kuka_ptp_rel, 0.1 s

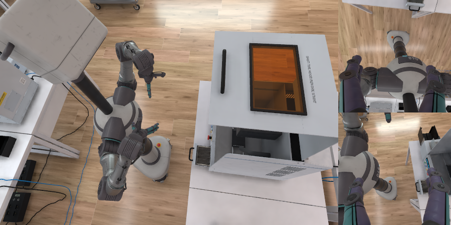R joints 142 50 96 91 -25 -89 69, 216 -101 624, -1 72 -69, 100 0 -1, 83, tips 0 -50 96, 8 49 97, -8 49 97. L joints 169 13 57 68 -18 -115 139, 211 81 622, 0 0 -100, 0 -100 0, 83, tips 0 50 96, 8 -49 97, -8 -49 97. Torso joints 443. Camera 427 -355 1357, -15 39 -91, 98 14 -10

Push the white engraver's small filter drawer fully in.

R: PTP_REL {A1 -0.86, A2 0.99, A3 -0.12, A4 1.49, A5 0.17, A6 1.28, A7 -0.52}
R: GRIP(80.7)
R: SET_thumb({thumb_x 0.0, thumb_y 3.0, thumb_z 0.0})
R: SET_index({index_x 0.0, index_y -3.0, index_z 0.0})
R: SET_middle({middle_x 0.0, middle_y -3.0, middle_z 0.0})
L: GRIP(81.2)
L: SET_thumb({thumb_x 0.0, thumb_y -3.0, thumb_z 0.0})
L: SET_index({index_x 0.0, index_y 3.0, index_z 0.0})
L: SET_middle({middle_x 0.0, middle_y 3.0, middle_z 0.0})
